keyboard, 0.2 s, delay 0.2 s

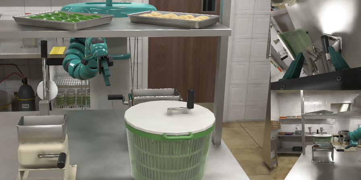R -122 498 1777, 26 60 -76, -5 79 61, 60. Camera 1612, 0 30 96, 100 0 0

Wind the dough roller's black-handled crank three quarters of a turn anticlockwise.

> d1 f12
